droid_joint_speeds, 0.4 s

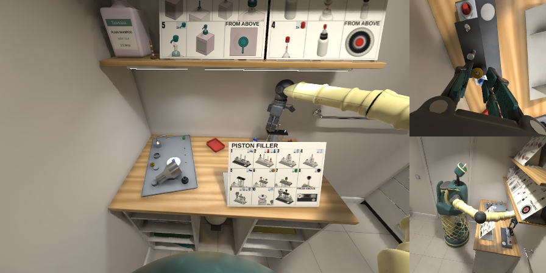R joints 114 48 61 82 108 83 151, 851 -388 182, 0 0 -100, -85 53 0, 31. Torso joints 630. Base. Camera 137 2 642, 79 2 -61, 3 -100 0

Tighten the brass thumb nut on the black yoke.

[-0.06, 0.01, 0.09, 0.00, -0.05, 0.05, -1.69, 0.72, 0.000, 0.000, 0.000, 0.000]
